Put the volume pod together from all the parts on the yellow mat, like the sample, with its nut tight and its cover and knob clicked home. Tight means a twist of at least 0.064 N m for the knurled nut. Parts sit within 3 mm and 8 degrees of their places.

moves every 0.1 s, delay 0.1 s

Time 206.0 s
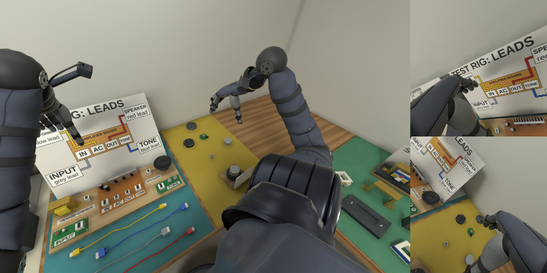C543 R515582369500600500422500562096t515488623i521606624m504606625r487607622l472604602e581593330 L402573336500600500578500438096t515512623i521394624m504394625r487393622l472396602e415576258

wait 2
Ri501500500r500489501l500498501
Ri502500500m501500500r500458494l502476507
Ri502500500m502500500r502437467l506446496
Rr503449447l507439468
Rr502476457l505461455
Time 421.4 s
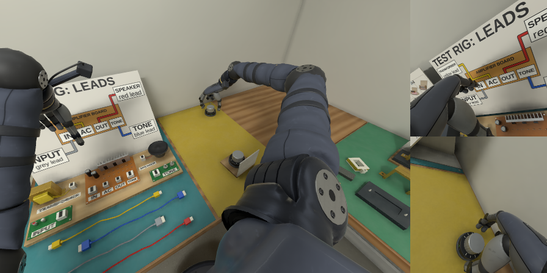C543 R504610427500600500406500535070t515504624i523589625m507589625r490540566l479539560e564546353 L402573336500600500578500438096t515512623i521394624m504394625r487393622l472396602e415576258

R500478500500502500500
R500474500
R501471499500502500500
R503469498500503500500
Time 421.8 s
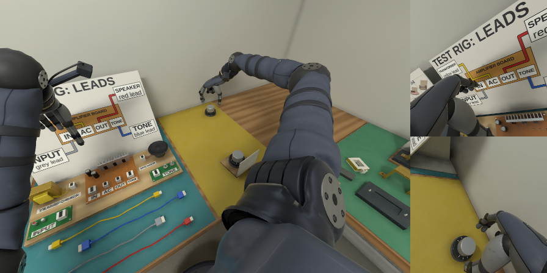C543 R504598427500600500407500538070t515504624i523589625m507589625r490540566l479539560e566544352 L402573336500600500578500438096t515512623i521394624m504394625r487393622l472396602e415576258

R505468496500503500500
R508469495500503500500
R510469494
R512473493500502499500
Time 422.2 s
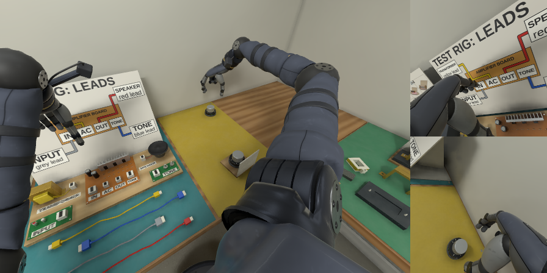C543 R508585426499600500409499541070t515504624i523589625m507589625r490540566l479539560e570544350 L402573336500600500578500438096t515512623i521394624m504394625r487393622l472396602e415576259

R513478491500502499500
R513484491500502500500
R512487492499502500500
R509492494
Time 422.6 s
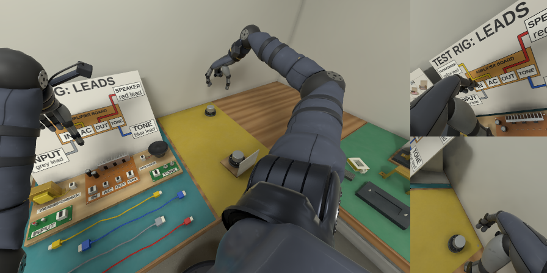C543 R513578423500600501410499544070t515504624i523589625m507589625r490540566l479539560e573548348 L402573336500600500578500438096t515512623i521394624m504394625r487393622l472396602e415576259

R504497497
R501499499
hold
hold
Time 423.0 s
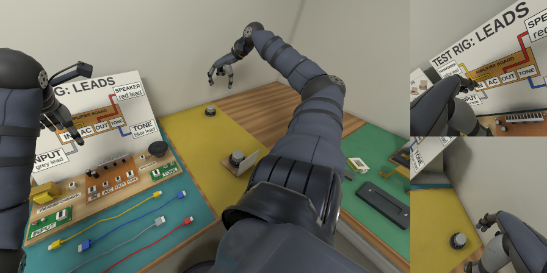C543 R514576421500600500410500544070t515504624i523589625m507589625r490540566l479539560e575550348 L402573336500600500578500438096t515512623i521394624m504394625r487393622l472396602e415576258

hold
hold
hold
hold
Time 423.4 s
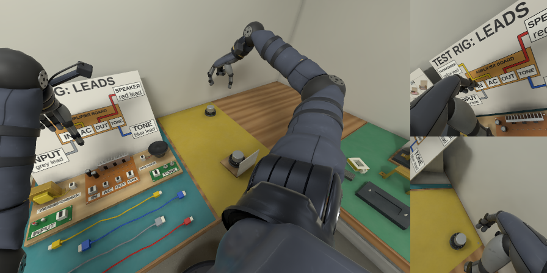C543 R514576421500600500410500544070t515504624i523589625m507589625r490540566l479539560e575550348 L402573336500600500578500438096t515512623i521394624m504394625r487393622l472396602e415576258

hold
hold
hold
hold
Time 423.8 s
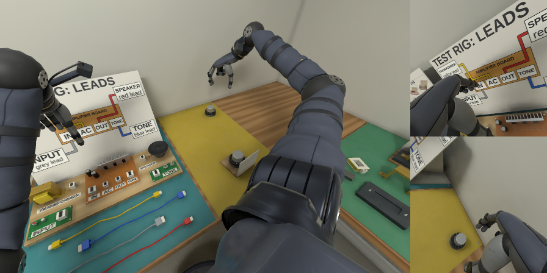C543 R514576421500600500410500544070t515504624i523589625m507589625r490540566l479539560e575550348 L402573336500600500578500438096t515512623i521394624m504394625r487393622l472396602e415576258

done
